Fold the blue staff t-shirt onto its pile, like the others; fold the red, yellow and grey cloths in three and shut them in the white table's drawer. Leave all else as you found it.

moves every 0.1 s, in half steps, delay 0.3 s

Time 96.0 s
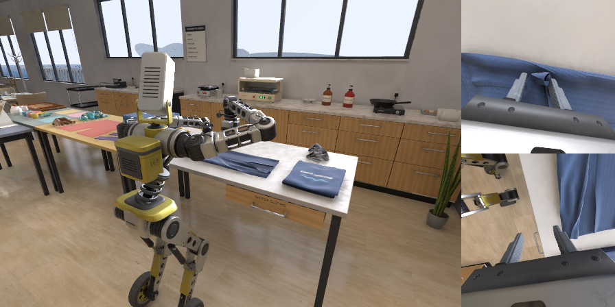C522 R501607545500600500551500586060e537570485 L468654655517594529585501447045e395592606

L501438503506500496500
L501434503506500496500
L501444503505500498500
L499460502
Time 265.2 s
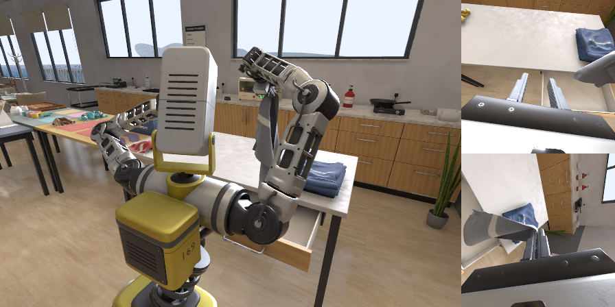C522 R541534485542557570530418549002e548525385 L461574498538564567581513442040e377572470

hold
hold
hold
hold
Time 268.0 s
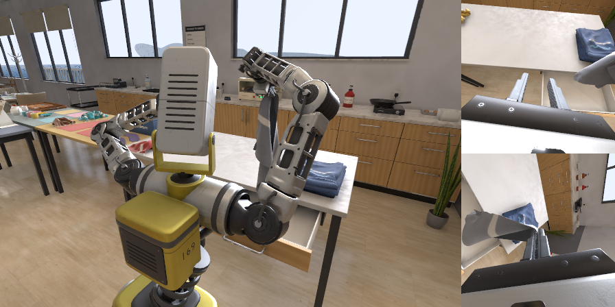C522 R541534485542558570530418549002e548525385 L461574498538564567581513442040e377572470

hold
hold
hold
hold
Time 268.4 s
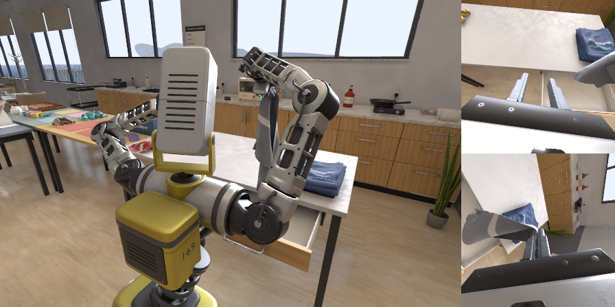C522 R541534485542557570530418549002e548525385 L461574498538564567581513442040e377572470

hold
R501500503500496500500 L511504500503504497500
R502500505500490500500 L524506498505510493500
R506498508500486500500 L534510495504514489500
R507498511500484500500 L540510495506516483500
R507498511500484500500 L544512494509518482500
R507498511500482500500 L544512494508520484503
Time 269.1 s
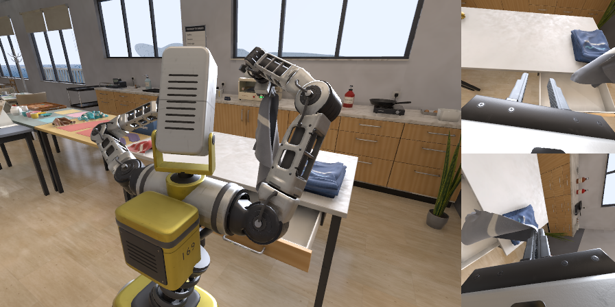C522 R542534486539557572527418551002e549526384 L465575498543561566578511439040e377573470

R505498510500482500500 L544512494506520483500e491512495
R507498511500482500500 L543510492507518481495
R507498511500482500500 L543510492509518482500
R505498510500482500500 L542512494506518483496
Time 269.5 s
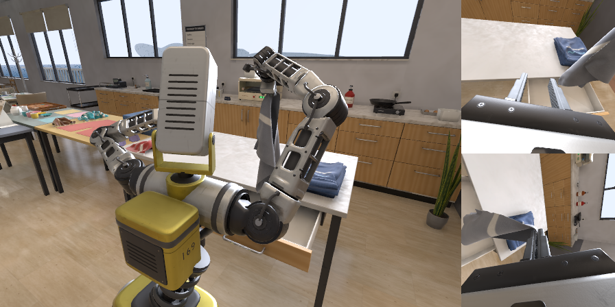C522 R543534488529558577521418554002e554528384 L475578496560551562570505429043e375577470

R505498510500484500500 L542512494506518483500
R505498510500484500500 L543512492509518482500
R505498510500482500500 L543512492509518482500
R505498510500482500500 L541510491506518483500
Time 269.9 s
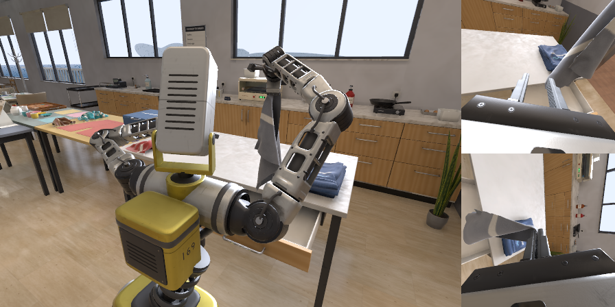C522 R545533490518558580513418556002e558531385 L484580495574539555560500420037e375579470

R507498509500484500500 L541510491506518483500
R506498508500484500500 L541510491509518482503
R505498510500482500500 L541510491509518482500
R505498510501482498500 L541510493506518483495
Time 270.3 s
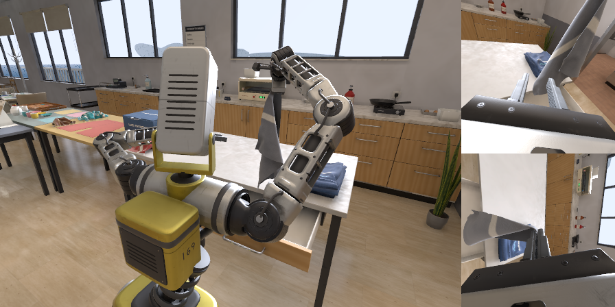C522 R546533492508558581506418557002e561534387 L494583493585525546548497412037e376583471

R506498508500482500500 L541510493506520483500
R506498508502482501500 L539510491508520484500
R505500510500484500500 L540512489508518484500
R507498511500484500500 L539512491506518483500
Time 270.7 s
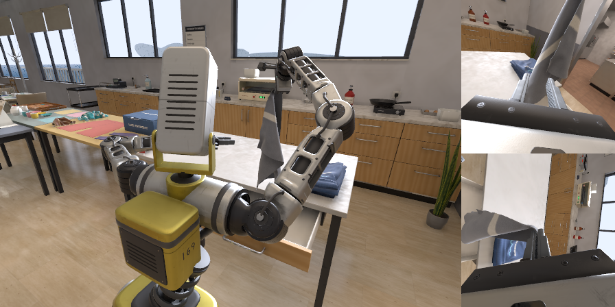C522 R547532495497558582498418558002e564538389 L503585491593511534535497406035e380588475

R504498508500484500500 L537510492506516483500
R504500506500486500500 L532508492505514485500
R502498505500490500500 L523506495504510489500
R502498505500492500500 L516504497505508491500
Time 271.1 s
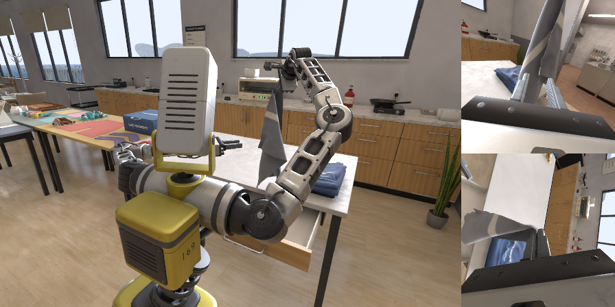C522 R548532497486557581491418557002e565541393 L512588489598497520520498402035e386597478

hold
R500500500
hold
hold
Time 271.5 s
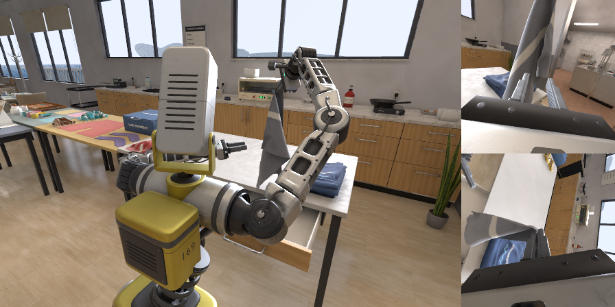C522 R549532498480557579487418556002e564542396 L517589488599488513513501401035e392608479

hold
hold
hold
R501498498
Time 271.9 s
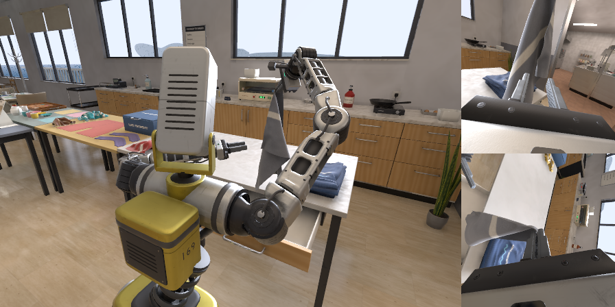C522 R549532498480557579487418556002e564542396 L517589488599488513513501401035e392609479

hold
hold
hold
hold
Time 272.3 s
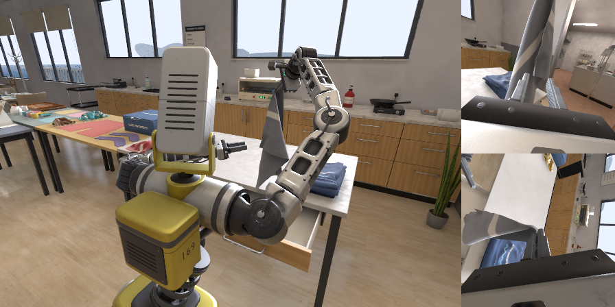C522 R549532497480557579487418556002e564542395 L517589488599488513513501401035e392609479

hold
hold
hold
hold
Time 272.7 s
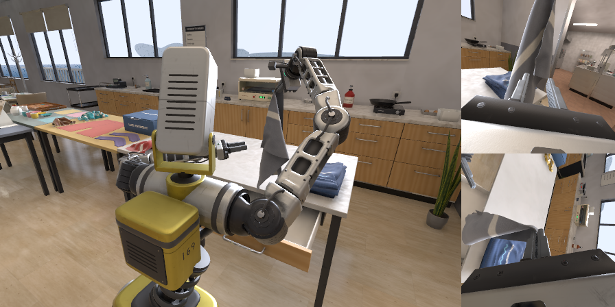C522 R549532497480557579487418556002e564542395 L517589488599488513513501401035e392609479

hold
hold
hold
hold
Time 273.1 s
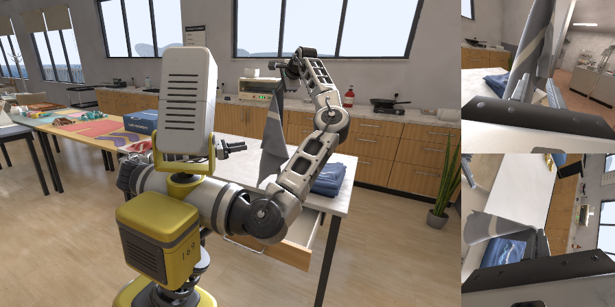C522 R549532497480557579487418556002e564542395 L517589488599488513513501401035e392609479

hold
hold
hold
hold
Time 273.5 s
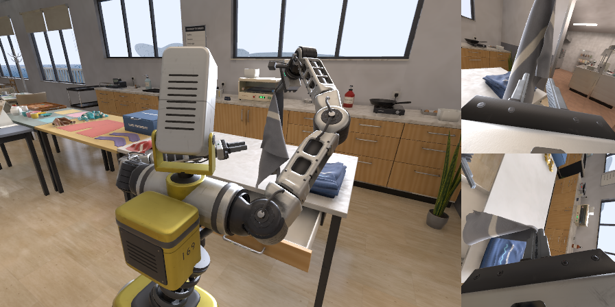C522 R549532497480557579487418556002e564542395 L517589488599488513513501401035e392609479

hold
hold
hold
hold
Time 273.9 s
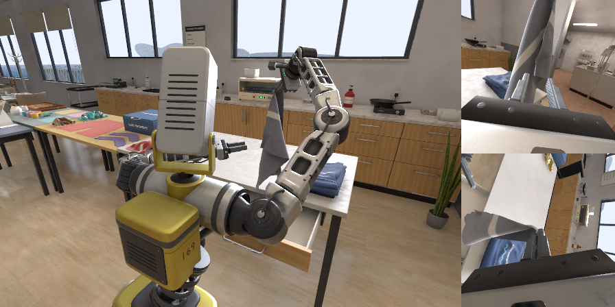C522 R549532497480557579487418556002e564542395 L517589488599488513513501401035e392609479

hold
hold
hold
hold
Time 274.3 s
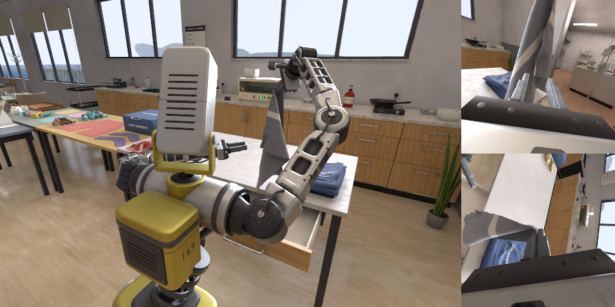C522 R549532497480557579487418556002e564542395 L517589488599488513513501401035e392609479

hold
hold
hold
hold
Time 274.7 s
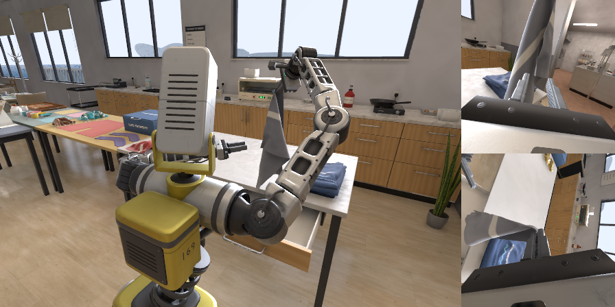C522 R549532497480557579487418556002e564542395 L517589488599488513513501401035e392609479

hold
hold
hold
L508502503500500500497
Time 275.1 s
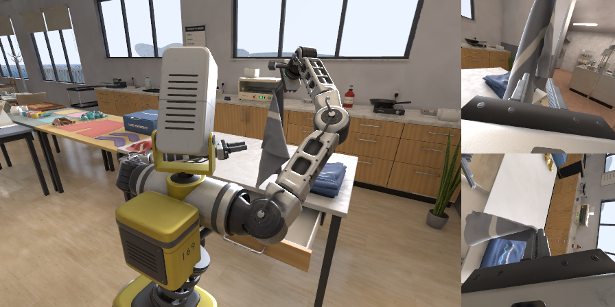C522 R549532497480557579487418556002e564542395 L517589488599488513513501401035e392609479

L515504505500500500494
L523506508e523516506
L528508512500500500496e532520507
L530506511e533518508
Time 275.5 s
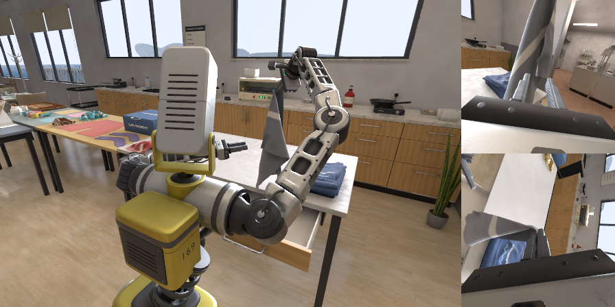C522 R549532497480557579487418556002e564542395 L518589488599488513513501401029e392609479

L530504511e533514508
L531502509e534516506
L530500506
R500500500 L530498506
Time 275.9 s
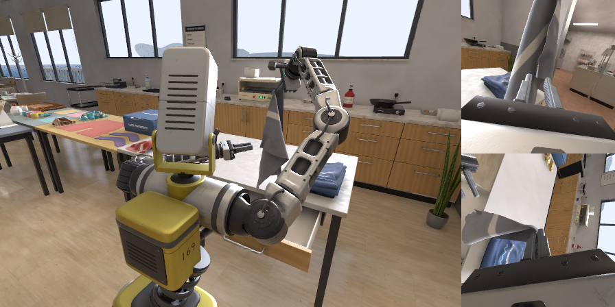C522 R549532497480557579487418556002e564543396 L524591490599488512513501401025e399613480

L530498506500500500503e535512504
L528496504
L527496503500500500496
L521496501
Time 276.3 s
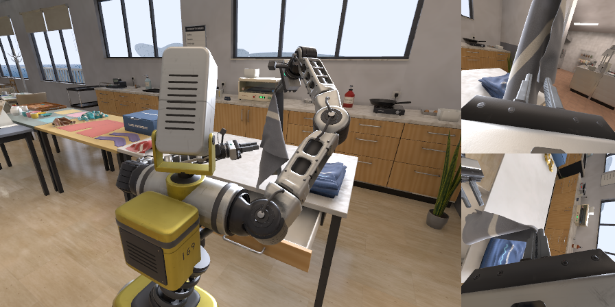C522 R549532497480557579487418556002e564542395 L531591492599488512513501401025e406615482

L513498500
L506498502
L502500501
hold
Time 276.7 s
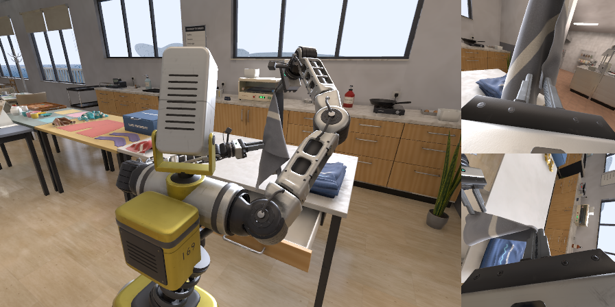C522 R549532497480557579487418556002e564542395 L536590492599488512512501401024e413616483

hold
hold
hold
hold
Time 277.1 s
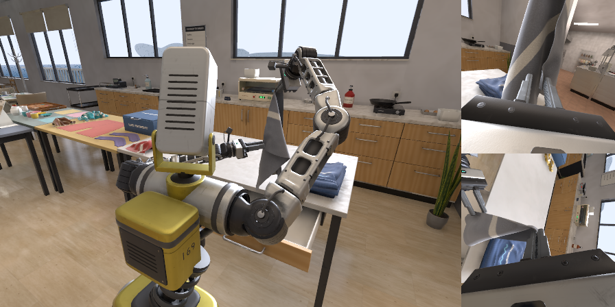C522 R549532497480557579487418556002e564542395 L537590493599488512513501401024e413616483

hold
hold
hold
L503498497498500499488e510514495
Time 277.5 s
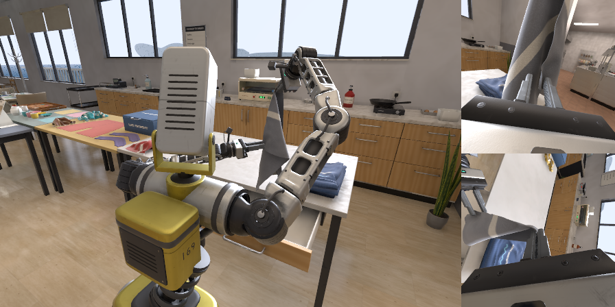C522 R549532497480557579487418556002e564542395 L537590492599488512513501401024e413616483

L506498494498500499476
L505500493
L502500494
hold
hold
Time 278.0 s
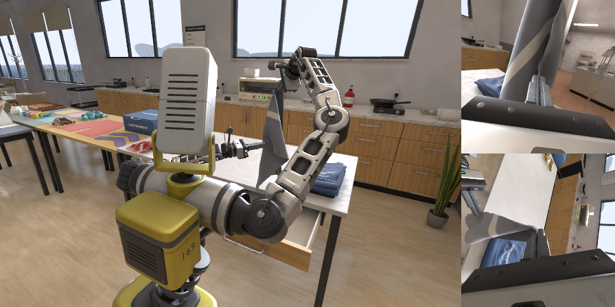C522 R549532497480557579487418556002e564542395 L538590492599488512512500401002e415618482

hold
R501502498498502499500 L494498504505496504500
R501506496498504499500 L487498508510492508500
R500510494501508498500 L479496512515490512500
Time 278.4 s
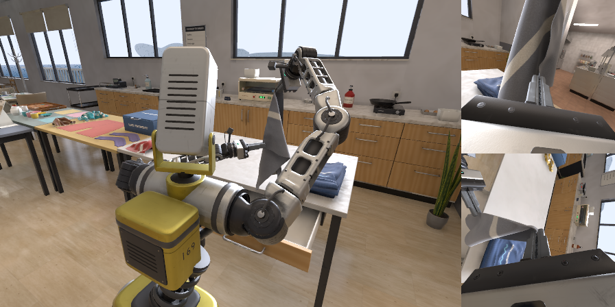C522 R549532497480557579487418556002e564542395 L538590491599488512513500401002e415619482

R503512491500510500500e510492478 L476494513518490515500
R504512489498510499500 L474494512517488517500
R503512491498510499500 L474494514517488517500
R503512491498512499500 L476494515517488517500
